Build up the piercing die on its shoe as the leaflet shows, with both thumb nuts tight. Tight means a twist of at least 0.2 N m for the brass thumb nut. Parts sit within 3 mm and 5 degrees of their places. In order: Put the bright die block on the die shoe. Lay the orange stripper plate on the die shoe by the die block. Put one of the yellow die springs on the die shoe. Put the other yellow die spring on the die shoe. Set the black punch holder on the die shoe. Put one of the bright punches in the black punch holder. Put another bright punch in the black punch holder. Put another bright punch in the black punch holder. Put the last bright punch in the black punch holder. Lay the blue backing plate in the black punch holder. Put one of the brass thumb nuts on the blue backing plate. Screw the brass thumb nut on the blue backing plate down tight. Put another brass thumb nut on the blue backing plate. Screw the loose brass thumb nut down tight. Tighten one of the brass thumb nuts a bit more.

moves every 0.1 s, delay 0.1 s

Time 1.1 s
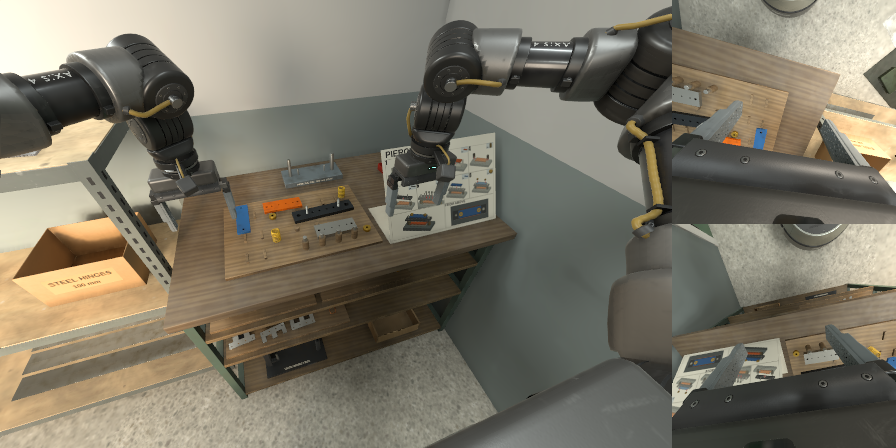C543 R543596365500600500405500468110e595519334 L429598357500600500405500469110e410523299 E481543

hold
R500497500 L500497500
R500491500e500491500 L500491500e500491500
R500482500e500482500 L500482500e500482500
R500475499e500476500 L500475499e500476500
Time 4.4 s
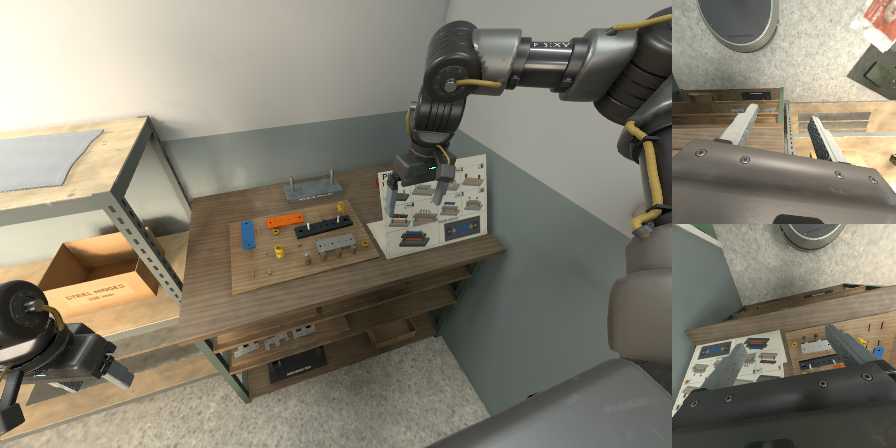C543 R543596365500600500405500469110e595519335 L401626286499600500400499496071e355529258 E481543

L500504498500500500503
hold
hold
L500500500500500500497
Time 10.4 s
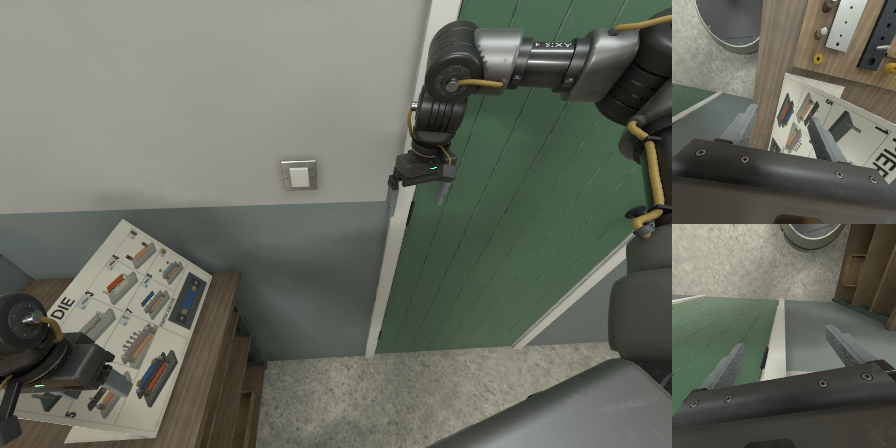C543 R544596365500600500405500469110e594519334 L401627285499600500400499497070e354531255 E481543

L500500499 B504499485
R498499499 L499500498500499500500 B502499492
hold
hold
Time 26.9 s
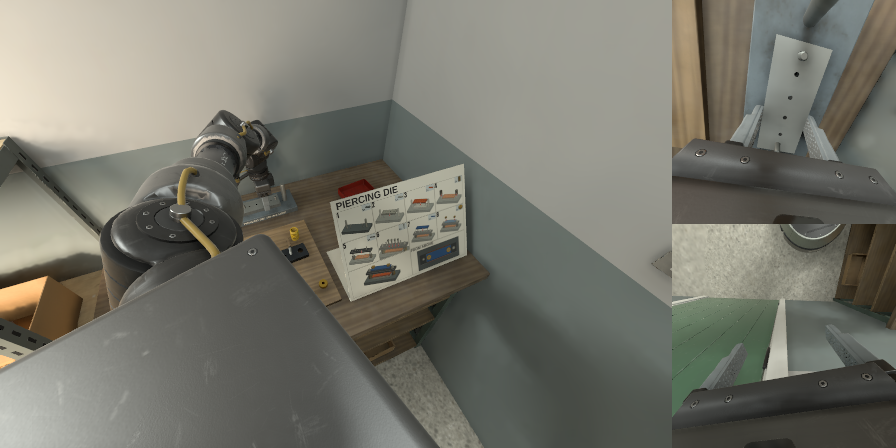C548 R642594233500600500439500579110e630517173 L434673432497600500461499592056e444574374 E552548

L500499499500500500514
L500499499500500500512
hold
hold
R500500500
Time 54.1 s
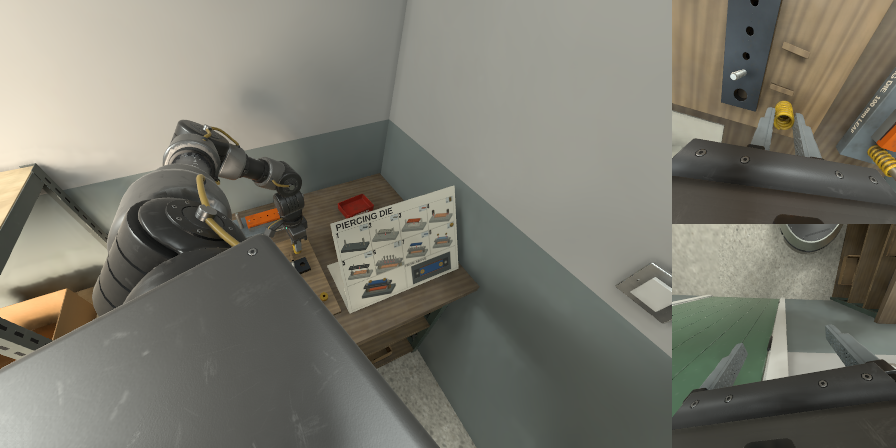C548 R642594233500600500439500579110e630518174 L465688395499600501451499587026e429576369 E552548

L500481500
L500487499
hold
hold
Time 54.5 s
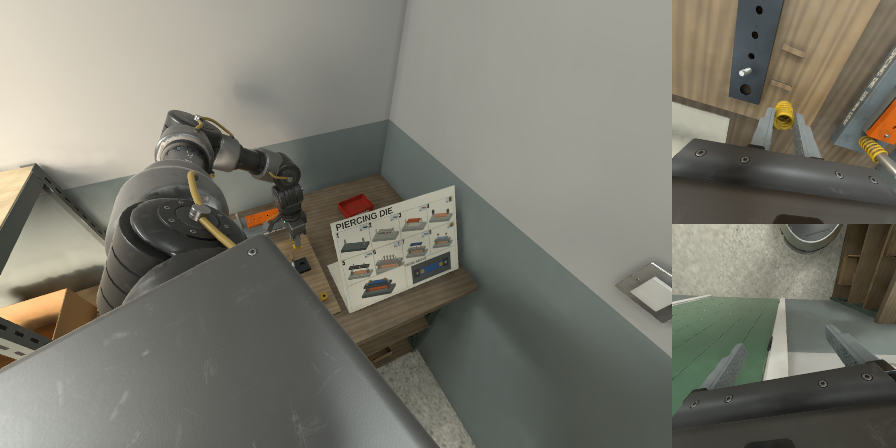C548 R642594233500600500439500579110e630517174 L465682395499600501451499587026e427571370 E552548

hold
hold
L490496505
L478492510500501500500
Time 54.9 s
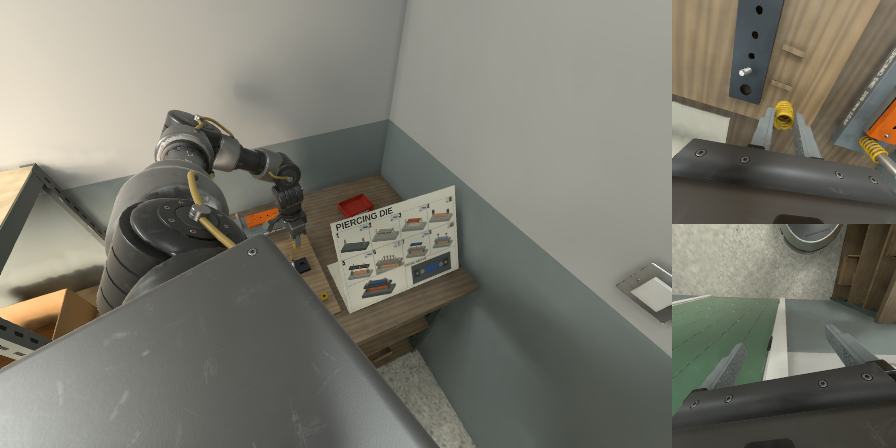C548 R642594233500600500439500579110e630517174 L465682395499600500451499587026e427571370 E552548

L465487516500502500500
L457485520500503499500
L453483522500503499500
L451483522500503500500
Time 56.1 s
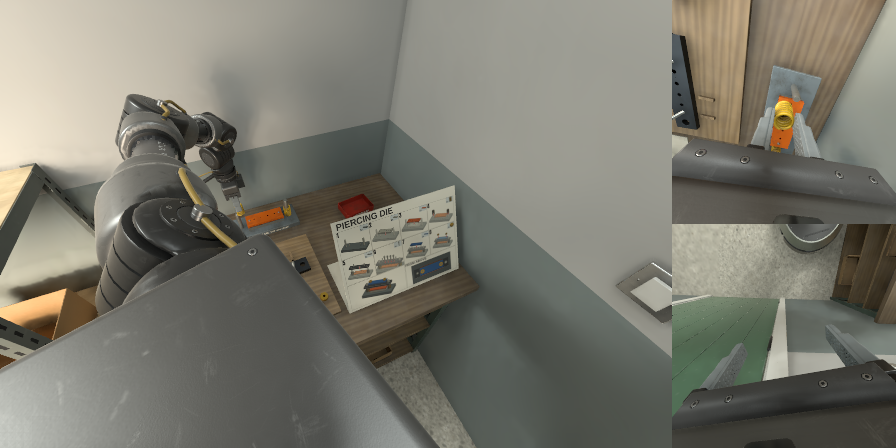C548 R642594233500600500439500579110e630517174 L412664420501600499460501592026e415562366 E552548

L492505504
hold
hold
hold
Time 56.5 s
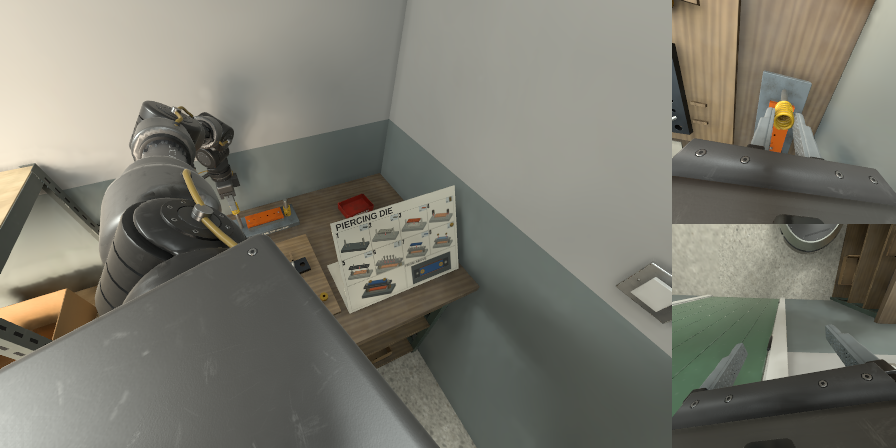C548 R642594233500600500439500579110e630517174 L409665422500600499461501592026e419566367 E552548

hold
L499504501
L499508501499500500500
L500514501
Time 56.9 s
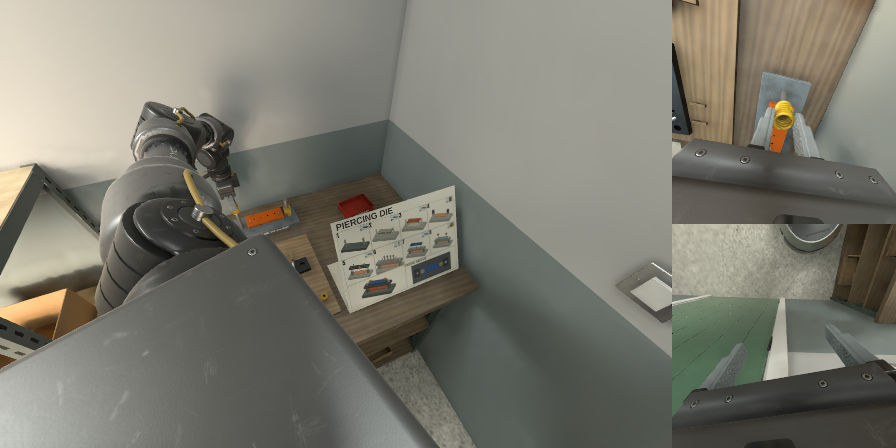C548 R642594233500600500439500579110e630517174 L409666422500600499461501592026e419566367 E552548

L500518500
L500523500
L500527499e515523501
L500530500e519529500
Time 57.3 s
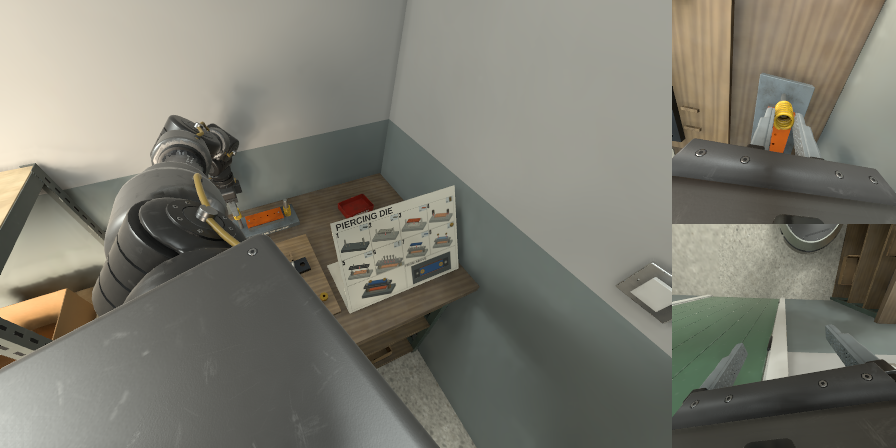C548 R642594233500600500439500579110e630517174 L409674422500600498461502592026e425574368 E552548

L500530500
L500525500
L500518500
L499509500
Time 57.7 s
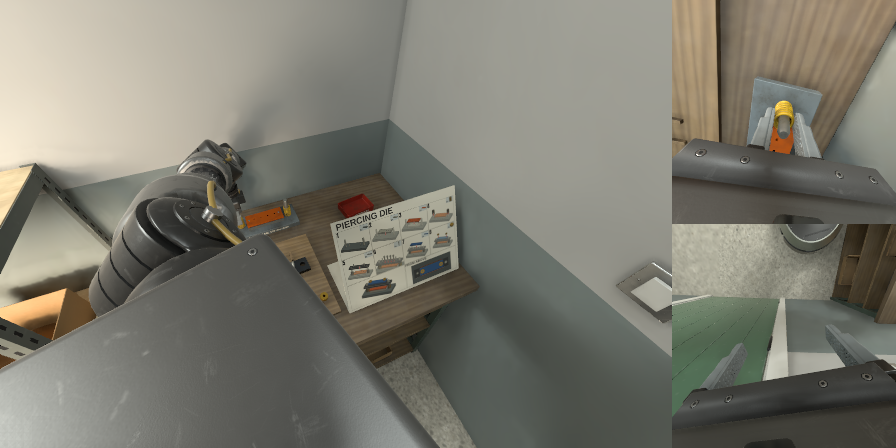C548 R642594233500600500439500579110e630517174 L409685422500600498461502592026e433586367 E552548

hold
L500502500
hold
hold
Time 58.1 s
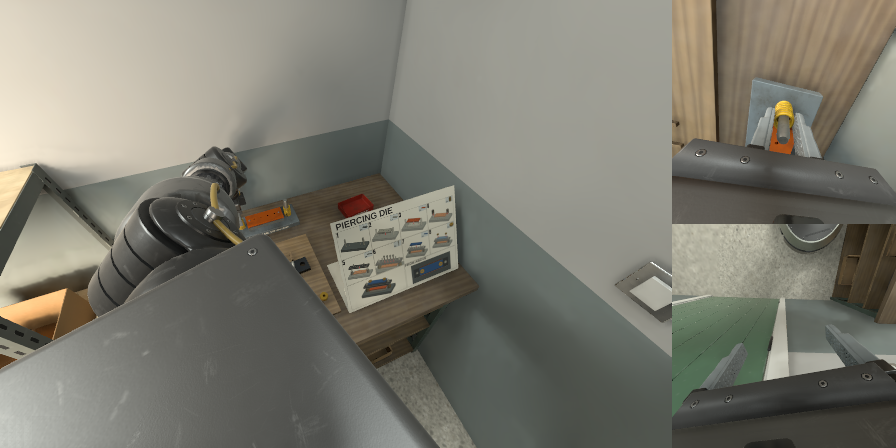C548 R642594233500600500439500579110e630518174 L409686422500600499461501592026e434590367 E552548

L500502500500500500515
L500502500500500500514
hold
hold
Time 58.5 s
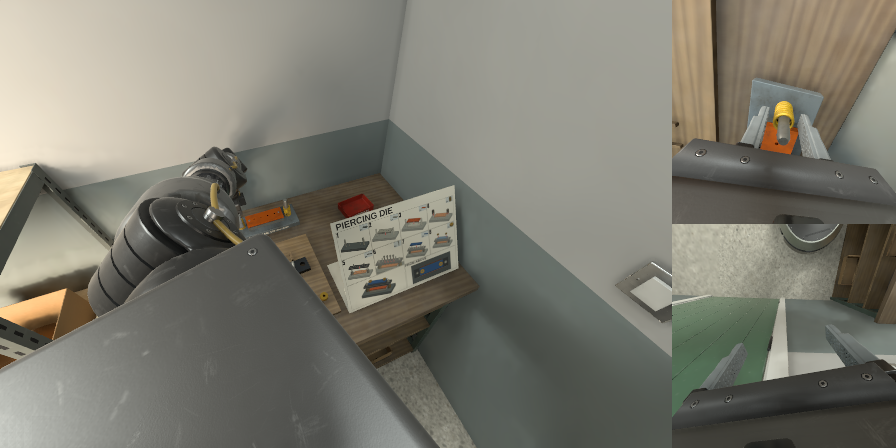C548 R642594233500600500439500579110e630517174 L409687422500600499461501592040e434590366 E552548

L500493500
L500482500
L501470498
L503460494
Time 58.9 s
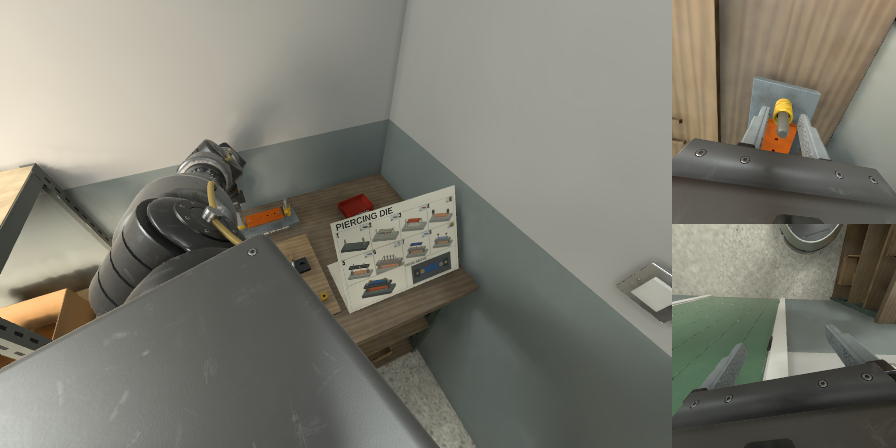C548 R642594233500600500439500579110e630517174 L409683422499600499461501592040e433586367 E552548

L510464486500500500505
L520480474
L528495465500500500509
L533500459
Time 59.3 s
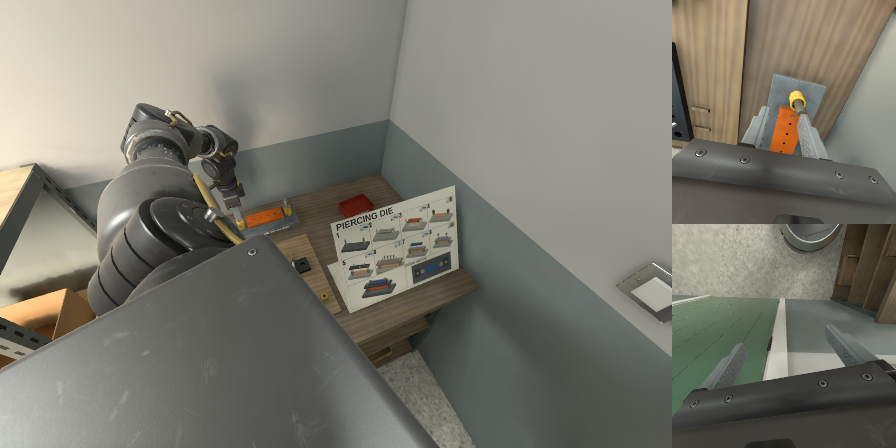C548 R642593233500600500439500579110e631517174 L414672415499600499461500592040e416566365 E552548

L534502458500499499513
L534502457
L533503457499499499514
L533502457499499499500
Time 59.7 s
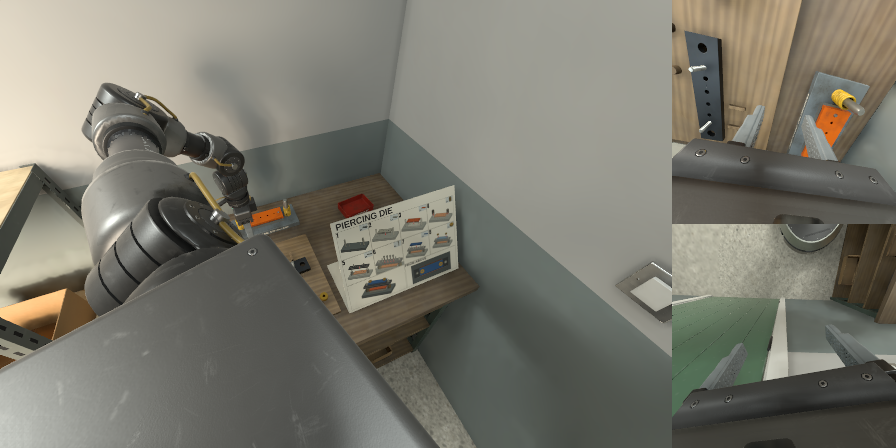C548 R642594233500600500439500579110e630517174 L427672398499600500460500592058e408557362 E552548

L533502457500499500504
L533502458500499500500
L534503458500499500504
L533505459
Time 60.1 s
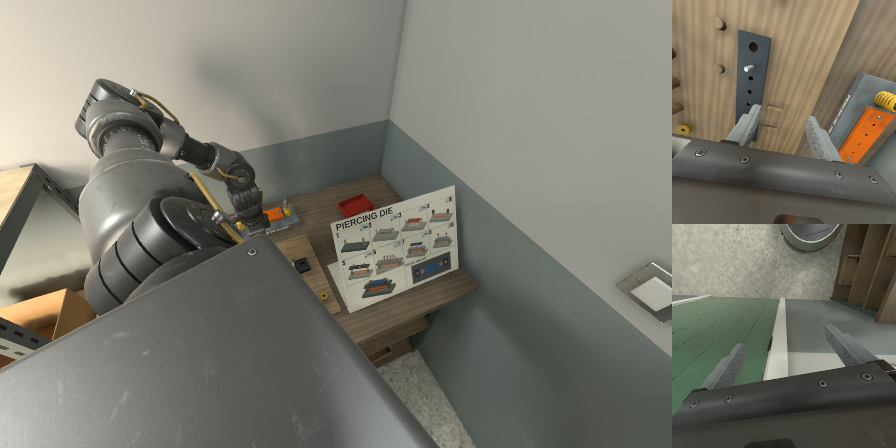C548 R642594233500600500439500579110e630517174 L440673381499600500459499591066e407555361 E552548

L528509464
L516515479
L506519491
hold
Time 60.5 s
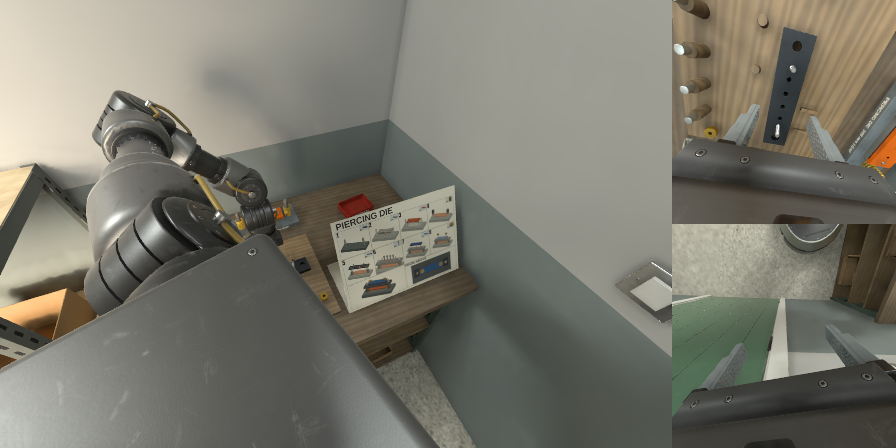C548 R642594233500600500439500579110e630517174 L450678369499600501458499591066e410560363 E552548

L500504501500499499500
hold
L500500499500500500500
hold
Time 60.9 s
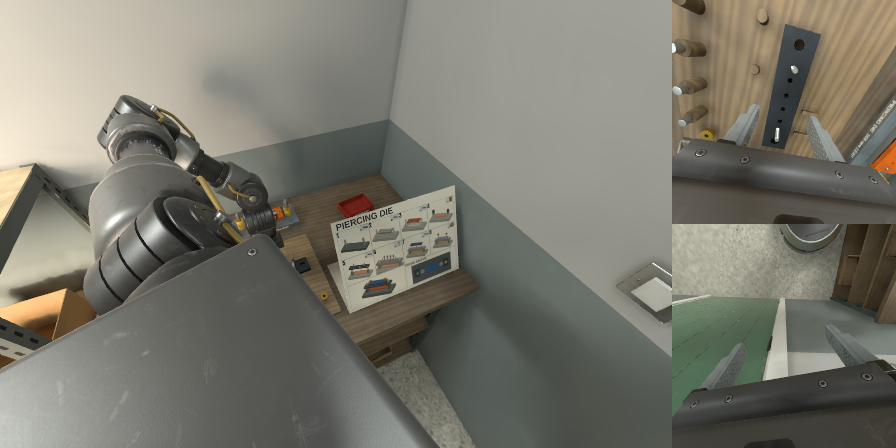C548 R642594233500600500439500579110e630517174 L450680369500600500458500591066e411562363 E552548

L500500500
L500507501
L500518501
L500528501500500501500
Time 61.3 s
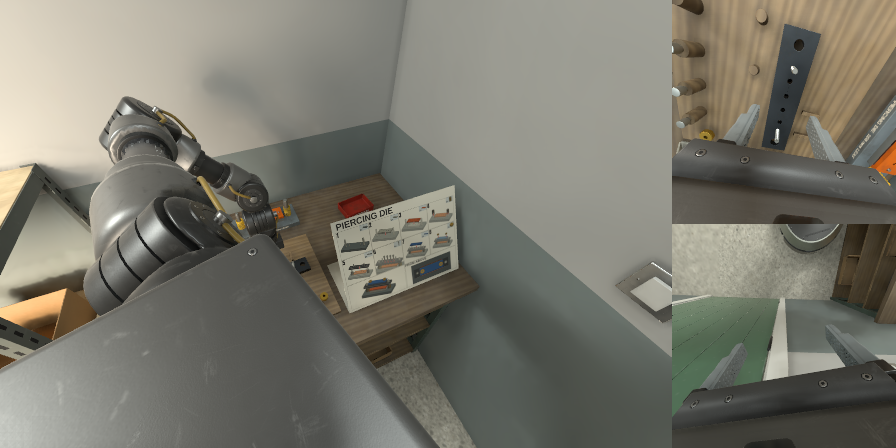C548 R642594233500600500439500579110e630517174 L450682369500600500458499591066e411563363 E552548

L500533502
L500531501
L500524500
L500514500500500500500
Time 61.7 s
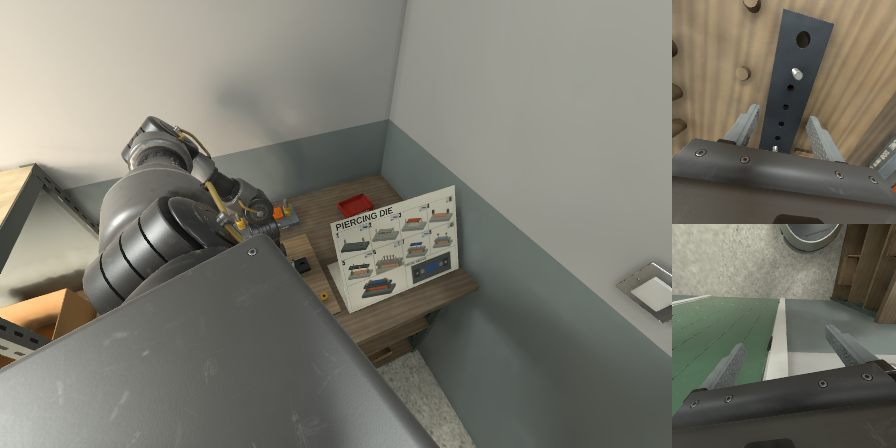C548 R642594233500600500439500579110e630517174 L450694369498600500458499591066e415572364 E552548

hold
hold
L500499499500500500474
hold
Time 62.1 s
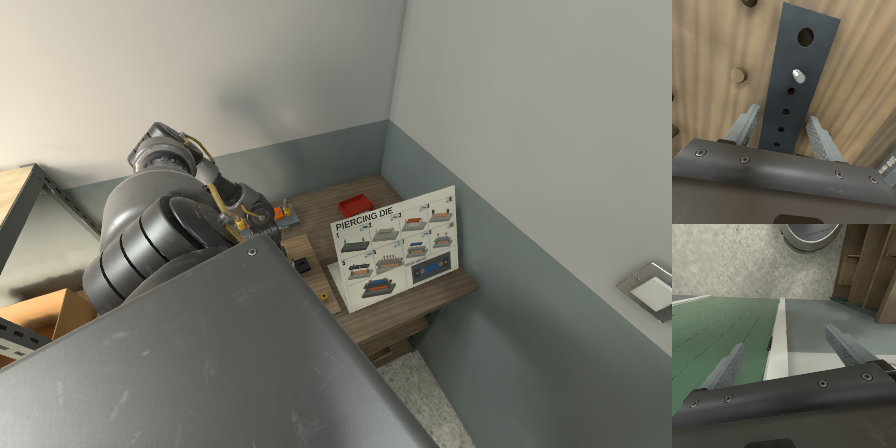C548 R642594233500600500439500579110e630517174 L450697369498600500458499591066e416575364 E552548

L500500500
hold
hold
L500496500
L500489500
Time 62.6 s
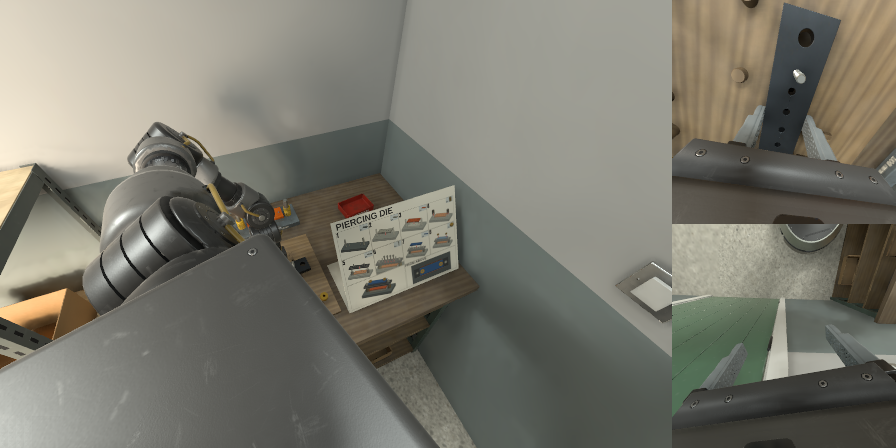C548 R642594233500600500439500579110e630517174 L450697369498600500458499591052e416575364 E552548

L500481500
L500476500
L500477499
L501485499
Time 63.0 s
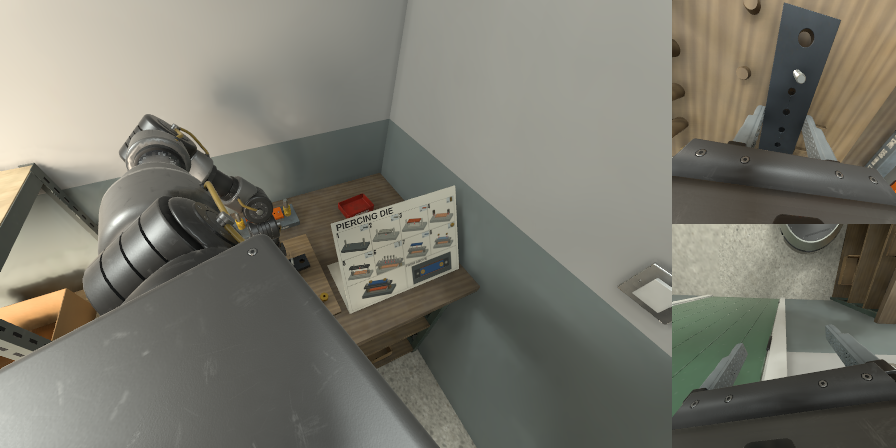C548 R642593233500600500439500579110e630517173 L450691369498600500458500591052e415571363 E552548

hold
hold
hold
hold
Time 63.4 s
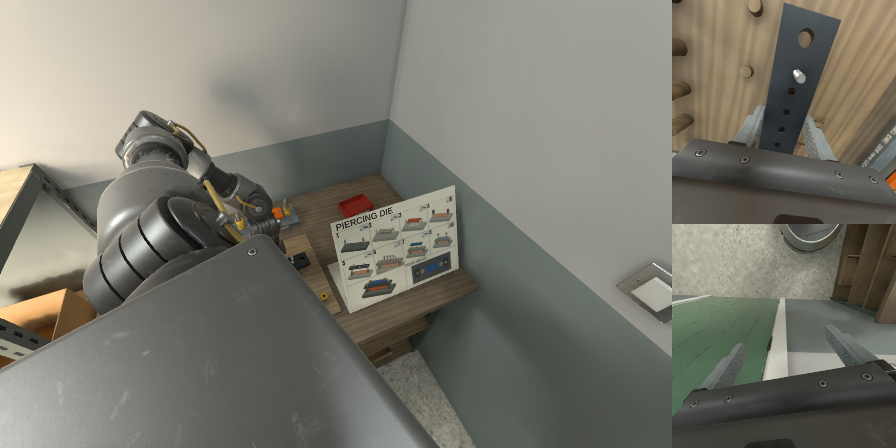C548 R642593233500600500439500579110e630517173 L450689369499600500458500591052e414569363 E552548

hold
L500494498
hold
L500495499
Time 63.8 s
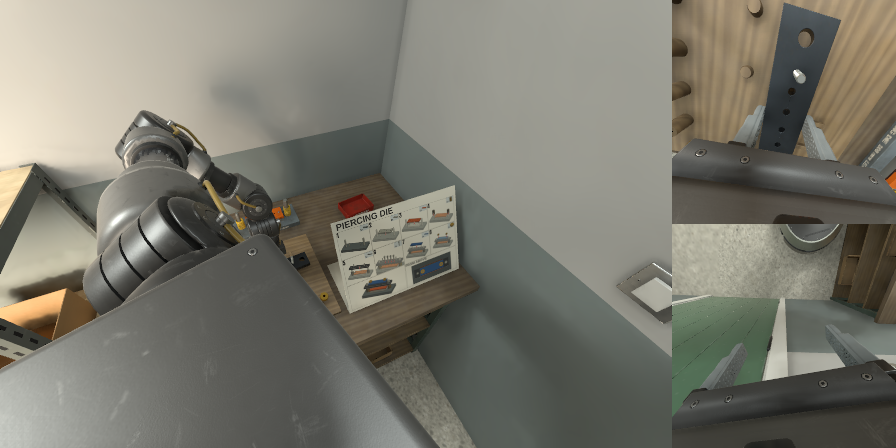C548 R642593233500600500439500579110e630517174 L450689369499600500458499591052e414569363 E552548

L500496499
hold
hold
L496491510
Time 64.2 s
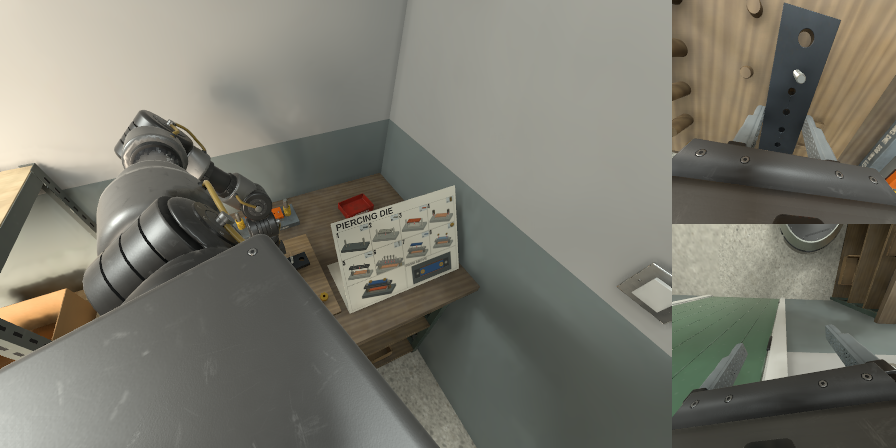C548 R642593233500600500439500579110e630517173 L450689369499600500458500591052e414569363 E552548

L492486524
L487480540500501500500
L485478547
L482476553501501500500
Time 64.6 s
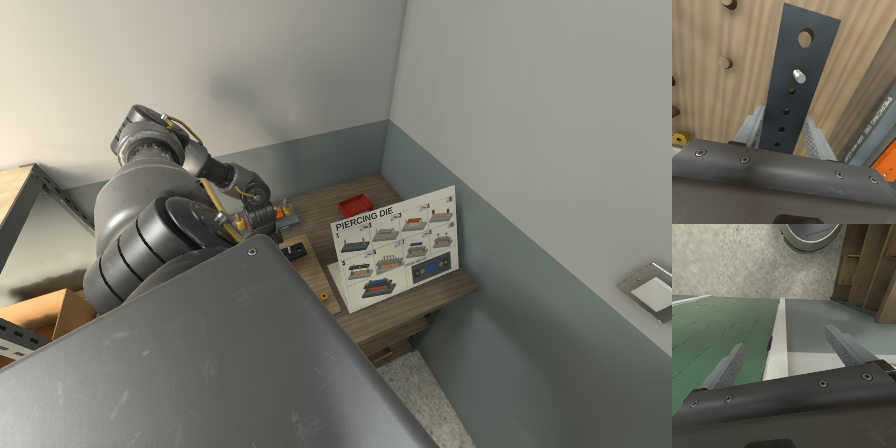C548 R642593233500600500439500579110e630517174 L446685380498600499459500591052e413566363 E552548

L483476553
L483476552501501499500
L483475553
L483475553501501500500
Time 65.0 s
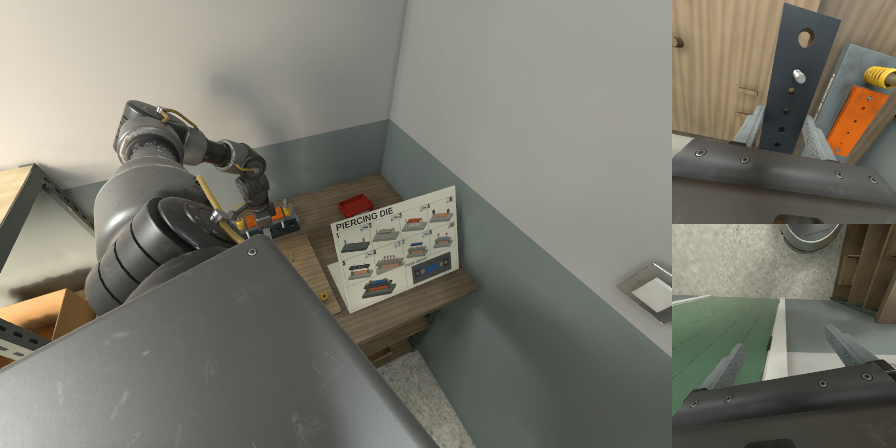C548 R642593233500600500439500579110e630517173 L439677402500600499460501592052e414564364 E552548

L484476551
L486480543
L488484535501500500500e532511514
L490486529e541511515
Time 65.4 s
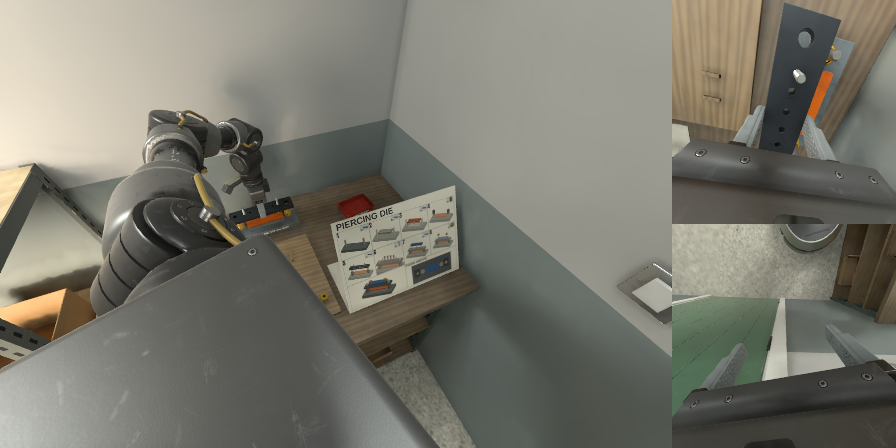C548 R642593233500600500439500579110e630517173 L433670421500600498461501592052e422569367 E552548

L492493523e549515515
L495507513e550522510
L498511507e539522503
L499504504500501501500e521512501
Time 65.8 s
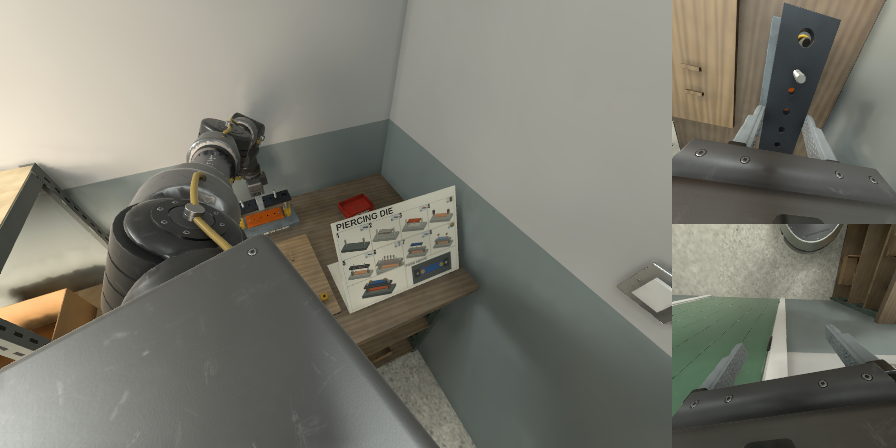C548 R642593233500600500439500579110e630517173 L430671429501600499461501592052e441576372 E552548

Le507503499
hold
hold
L500497497501500501500e491495499
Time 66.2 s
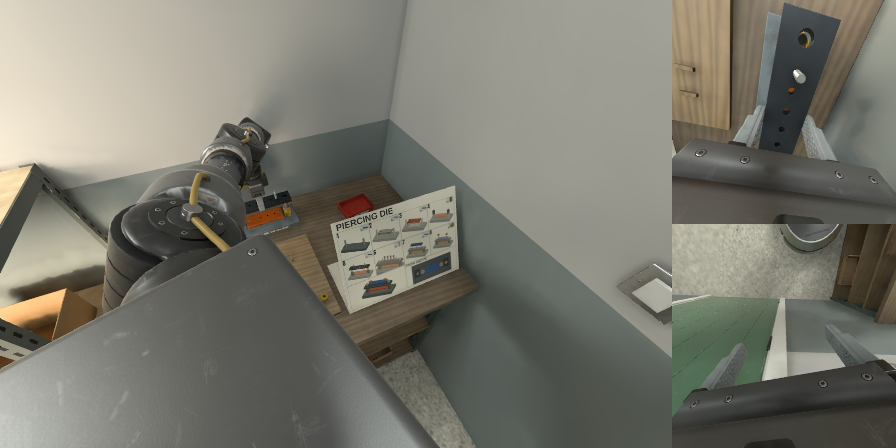C548 R642593233500600500439500579110e631517173 L430672430501600499462501592052e447580372 E552548

L501499498502499502500e486493499
L500501499e490496499
L500503499e500502499
L500510499e510512498
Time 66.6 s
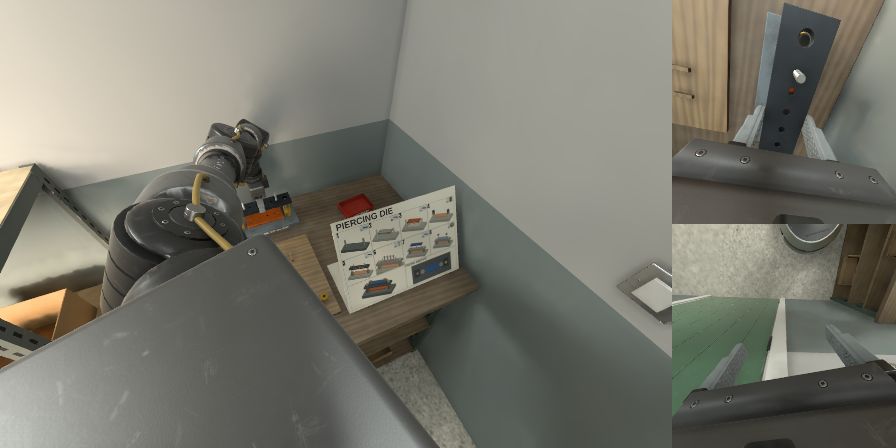C548 R642594233500600500439500579110e630517173 L430674429499600500461499592052e443579372 E552548

L501515499
L501514498
L500508498
L500502498
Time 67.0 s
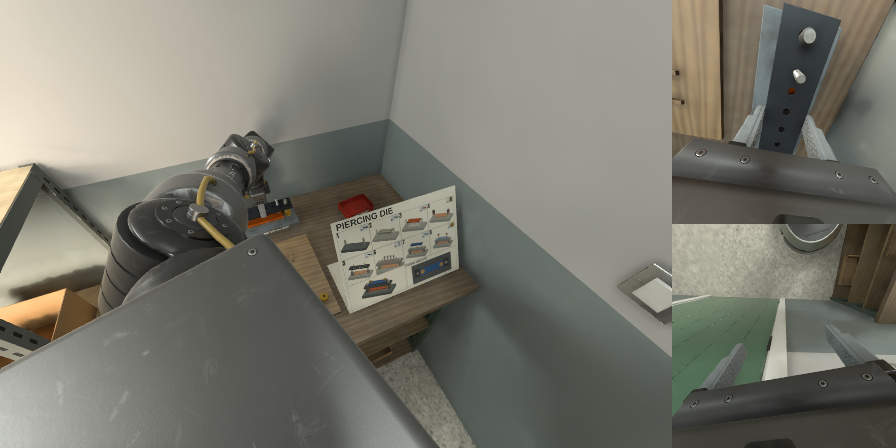C548 R642593233500600500439500579110e630517173 L430681429499600501462499592052e447585370 E552548

hold
hold
hold
L501499498500500500515
L501499498500500500512
